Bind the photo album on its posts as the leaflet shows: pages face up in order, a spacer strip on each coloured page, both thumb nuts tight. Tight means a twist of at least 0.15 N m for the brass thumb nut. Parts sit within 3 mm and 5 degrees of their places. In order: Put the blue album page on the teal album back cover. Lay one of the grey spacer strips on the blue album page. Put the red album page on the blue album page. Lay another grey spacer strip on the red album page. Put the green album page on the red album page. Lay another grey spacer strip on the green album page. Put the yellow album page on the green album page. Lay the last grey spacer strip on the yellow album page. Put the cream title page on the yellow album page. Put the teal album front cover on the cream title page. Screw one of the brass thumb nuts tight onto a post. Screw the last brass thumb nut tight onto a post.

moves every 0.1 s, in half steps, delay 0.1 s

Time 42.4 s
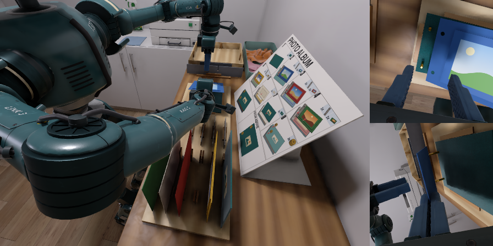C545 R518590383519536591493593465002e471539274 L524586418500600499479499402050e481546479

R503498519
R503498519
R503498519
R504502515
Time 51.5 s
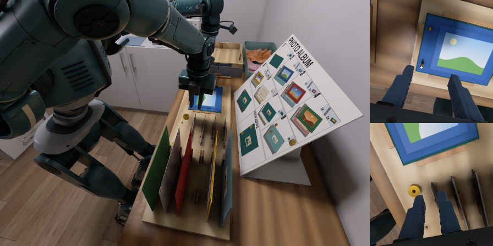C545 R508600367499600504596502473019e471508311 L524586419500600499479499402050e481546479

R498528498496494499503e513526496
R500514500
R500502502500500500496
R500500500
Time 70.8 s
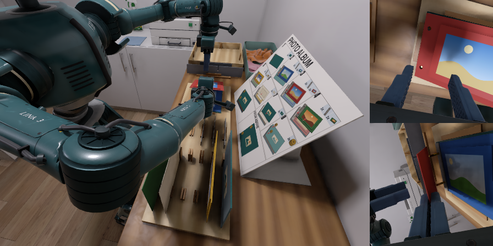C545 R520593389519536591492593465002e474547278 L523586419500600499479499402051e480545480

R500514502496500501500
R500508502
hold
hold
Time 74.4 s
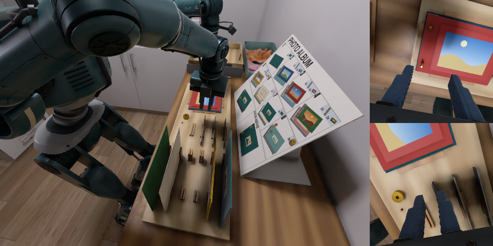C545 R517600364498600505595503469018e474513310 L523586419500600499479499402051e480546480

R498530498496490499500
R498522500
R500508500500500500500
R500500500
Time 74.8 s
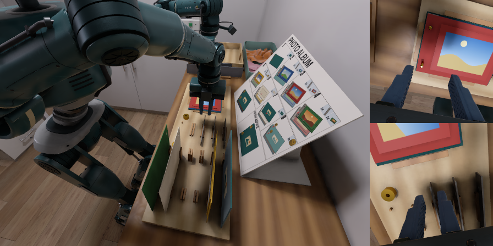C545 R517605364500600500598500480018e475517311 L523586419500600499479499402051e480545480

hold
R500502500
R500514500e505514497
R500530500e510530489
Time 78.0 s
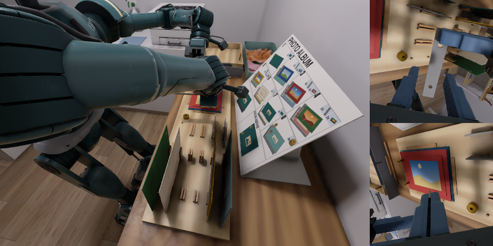C545 R519586368512572568490569429002e468517278 L508580375486572432484431430036e481554478

L499498496496500501500
R500500500500502500500
hold
hold
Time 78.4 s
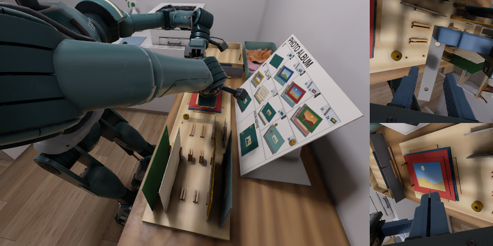C545 R519585368514571569486570431002e467516277 L508579374486570430485428432036e481554478

L498510489
L496520477
L494526473
L493524479500500500474e510502489
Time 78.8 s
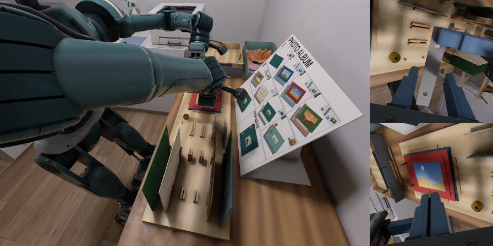C545 R519585368514571569486570430002e467516277 L507582371486570430485428432036e482555477

L496514487
hold
hold
R500500502500500500514 L500500500
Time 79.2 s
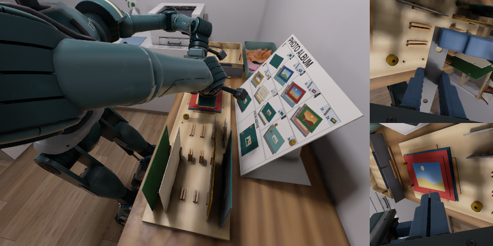C545 R519585368514571569486570430002e467516277 L506585369485570430485429432021e484556475

hold
hold
hold
R500498498
R500488490
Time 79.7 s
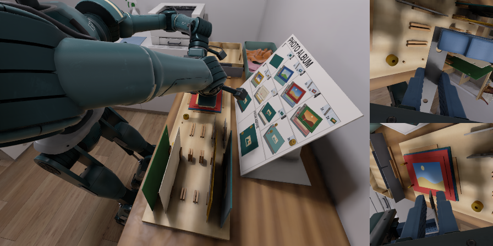C545 R519585368514571569486570430016e467516277 L506585369486570430485428432021e483556475

R495476479
R489462456503498494500
R480454434504494485500 L500500502502500500500
R466462418505488468500 L503502509506500499500
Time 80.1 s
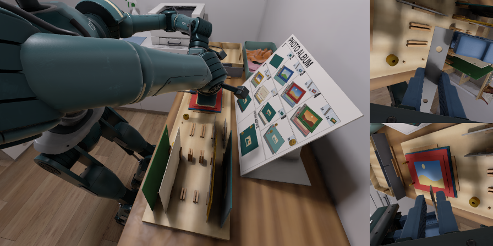C545 R518581363515571569487571431016e463514272 L506585369486570430485428432021e483556475

R456474410509482453500 L509506518512500498500
R449482403511478445500 L519514535523500496500
R447484399511476443500 L526522553532500493500
R445482398511476441500 L528526565536500491500
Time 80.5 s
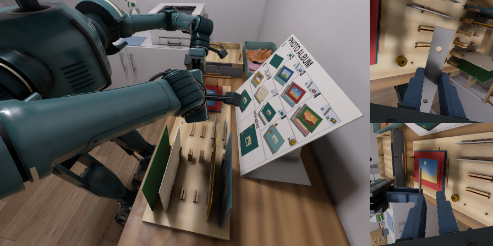C545 R509574344527560576518574435016e445521250 L508586373487576437484435426021e484554475

R443482400511476441500 L528528569538500492500
R440482395511476441500 L528526567538500492500
R436484393511476441500 L530524566537500494500
R442490392511476441500 L530522566537500494500
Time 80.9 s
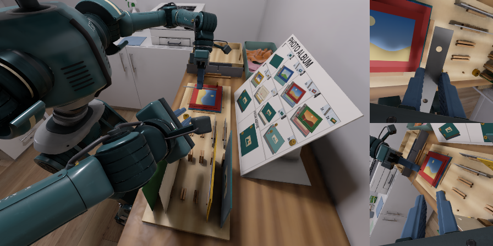C545 R497571323535540585558562447016e416541234 L514592387492591459480458411021e484551476

R448494391513476441500 L532524568540500492500
R451498389513476441500e457510501 L534526568538500492500e507486493
R451500389513476443500 L532526568535500493500
R450510393511478445500 L526526569527500494500
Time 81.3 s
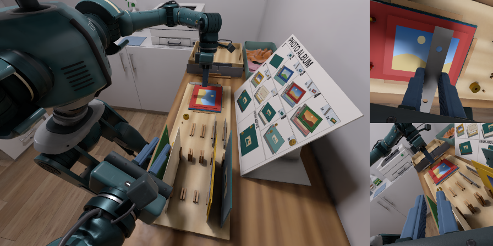C545 R486569300532518593587534463016e395547233 L521597401497599485479485403021e485549474

R455528402510480449500 L520528566517500497500
R468558434508484465500 L514526553509500497500
R483580469505490481500 L508522538
R495572493503494492500 L505512521
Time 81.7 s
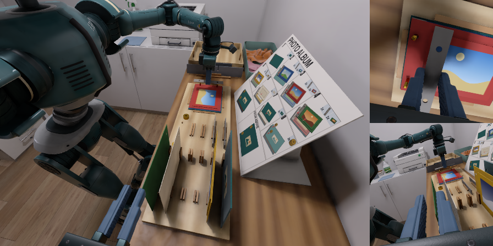C545 R476575281523502597597503477016e393548234 L526602414500600499479499402021e483549477

R500550502
R502524502
hold
hold
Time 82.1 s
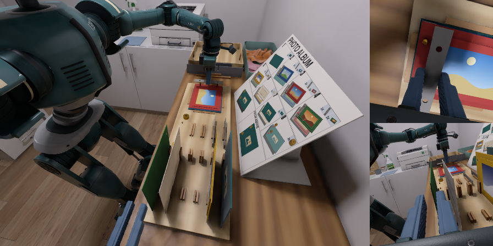C545 R476586280521500598598500479016e398550233 L526604417500600499479499402021e482549478

hold
R502504502 L503502507
R503510507 L506504515
R502520512 L507506519
R503528517 L505506517
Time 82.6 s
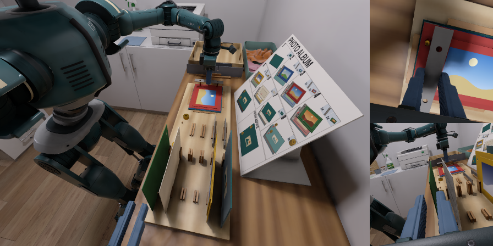C545 R476587280521500598598500479016e399550233 L527604418500600499479499402021e481550479

R503530521 L502504512
R504528525 L501504506
R506524527 L500506502
R506520527 L500508500
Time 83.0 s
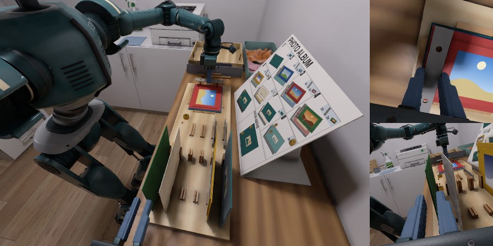C545 R477593285521500598598500479016e402552233 L528605421500600499479499402021e480550480

R504518527 L498508500
R504518525 L498508500
R505514519 L498512502
R504508513 L500516502
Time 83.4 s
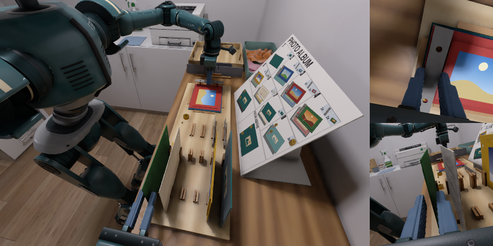C545 R478597290521500598598500479016e405554233 L528606421500600499479499402021e480550480

hold
hold
R502500500500500500484
hold
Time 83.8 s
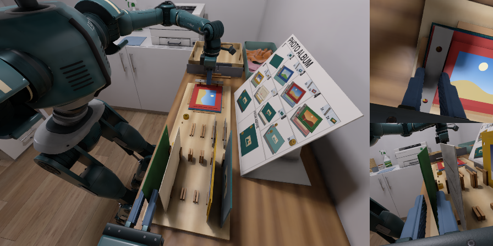C545 R478598292521500598598500479016e406554234 L528606421500600499479499402021e480550480

hold
hold
hold
hold
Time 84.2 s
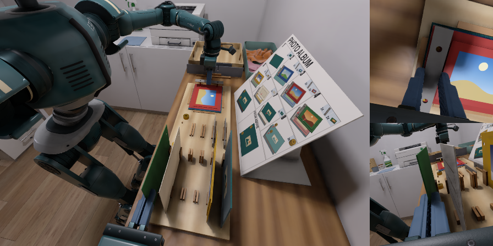C545 R478598292520500598598500480002e406554234 L528606421500600499479499402021e480550480

L500506502
L500498502
L498490502
L498482500
L500486498
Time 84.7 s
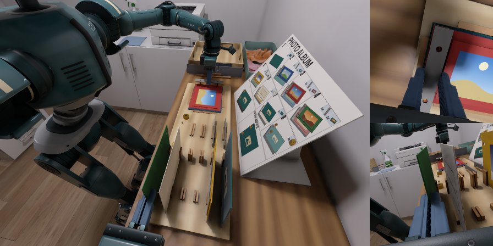C545 R478598292520500598598500480002e406554234 L527606421500600499479499402021e479550480

L500494498
L498498489
L495498481
L496500477
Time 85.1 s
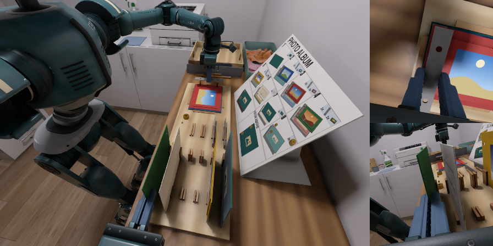C545 R478598292520500598598500480002e406554234 L527604420500600499479499402021e480550480

L497500481
L498500488
L499500496
hold
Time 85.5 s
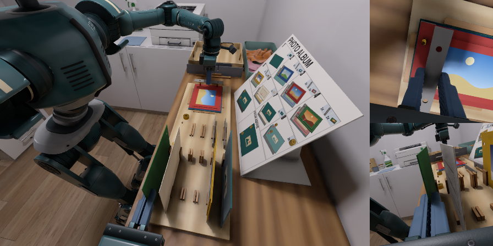C545 R478598292520500598598500480002e406554234 L526604417500600499479499402021e482550478

hold
hold
L502502511
L505504519
L504504523
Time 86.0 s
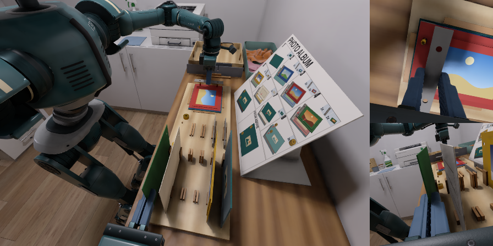C545 R478598292520500598598500480002e406554234 L527604417500600499479499402021e482550478

L503504521
L502506514500498500500
L501506506
L500506502
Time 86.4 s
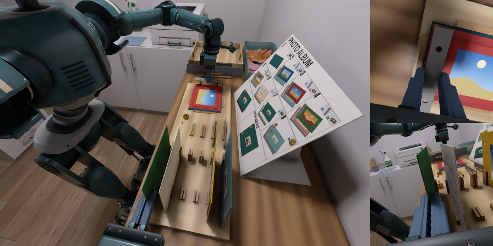C545 R478598292520500598598500480002e406554234 L527605421500600499479499402021e479550480

L500506500
L500510500
L500512500
L502512500
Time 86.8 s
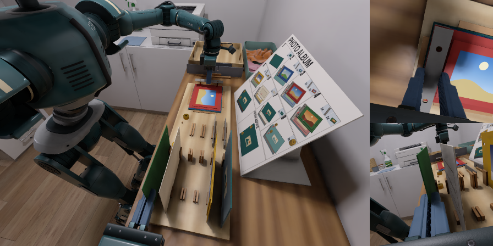C545 R478598292520500598598500480002e406554234 L527606422500600499480499402021e479550480

L502510498
L500506498
hold
hold
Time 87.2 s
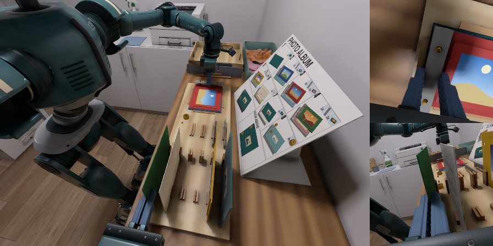C545 R478598292520500598598500480002e406554234 L528608421500600499480499402021e480551480

R500486502 L498502502
R500470502 L498504502
R502442502 L498512502
R505420505 L500520502500500500514
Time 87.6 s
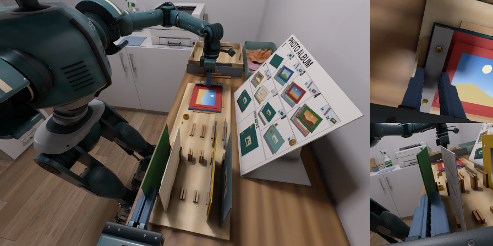C545 R478595292520501598598500480002e404553233 L527609422500600499480499402021e479551480

R508400513 L500516500500500500509
R510388524
R509380532
R510388538501502506500
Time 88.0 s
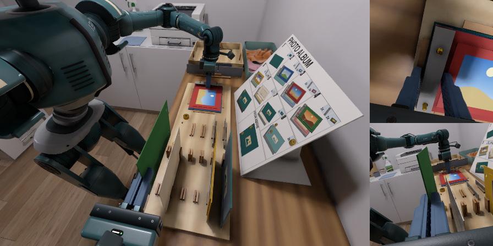C545 R480575295521501598598500479002e398549233 L527611422500600499479499402030e479552480

R520424550502506525500
R533466562503508543500 L500498500
R542494565502510553500 L502486500
R543504563501510557500e551494500 L502470500500500500504e502496500
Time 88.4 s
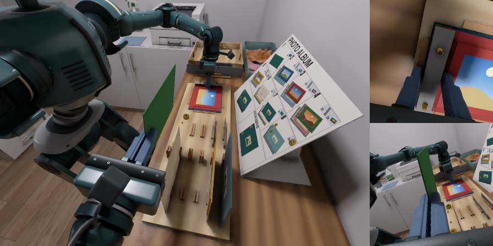C545 R484559305524504597596516476002e399547233 L527611422500600499479499402030e479552480

R541506563501510559500e557488501 L499448496e502480500
R543506563501512559500e561488501 L493432493500502500516
R543508563501512559500e568484507 L485418490e502484500
R544510566501512559500e575476514 L480418487500500502520e504476499
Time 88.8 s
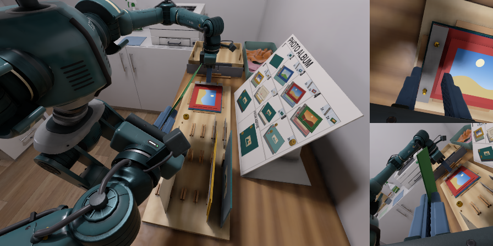C545 R493560319527514595579554470002e410546233 L527601421500600499479499402030e479548480

R544508568501512559500 L482436487500500502500
R540508567501512559500 L489456492
R538506565503512559500 L494478497
R540504565501512559500
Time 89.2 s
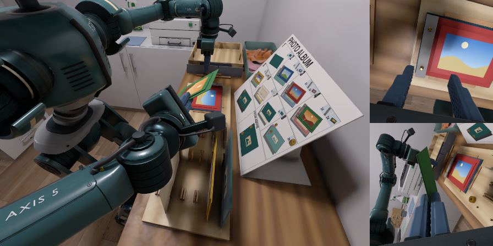C545 R501562333526525593546582465002e427539237 L523587419500600499479499402050e480544480

R542508567501510557500
R541516571502510553500
R539536585501508543500
R535554597500506528500e590498571
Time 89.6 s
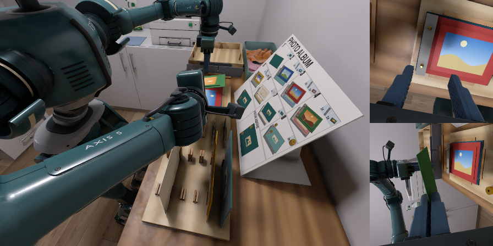C545 R510564348521534592507593464002e444531246 L523586419500600499479499402050e480544479

R529570600500504514500e584524570
R523578595e573544566
R518580592
R515576585
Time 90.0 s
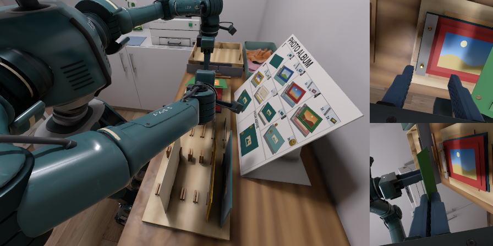C545 R516577368518536591493593464002e462534261 L523587419500600499479499402050e480544479

R510556564500500500500
R504532539
R501512516
hold
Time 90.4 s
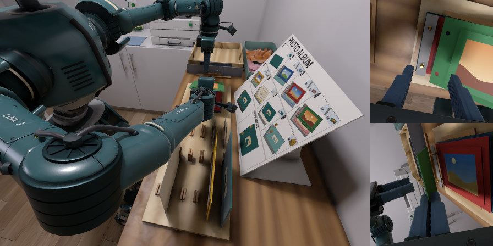C545 R519589382518537591492593464002e471543272 L523587419500600499479499402050e480544479

R500500500
hold
L500502500500500500487
L503512505
L508524511500500500462
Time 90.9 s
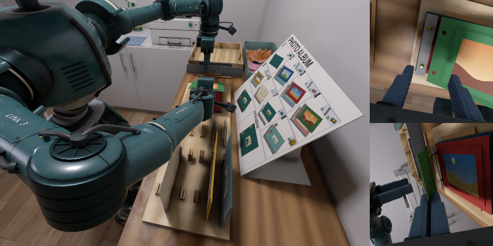C545 R519589383519537591493593464002e471544272 L523587419500600499479499402047e480544479

L513542518
L515554519500500500477
L512558514
L511554510500500498489
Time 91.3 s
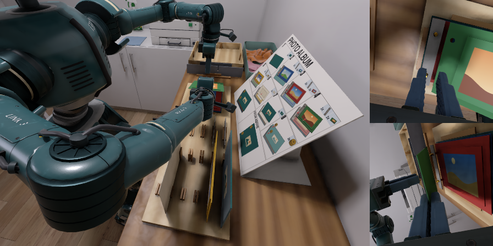C545 R519589383518537591493593464002e471544272 L526595422499600499479499402011e479547481

L507548505
L506540501
L504530499
L500520500
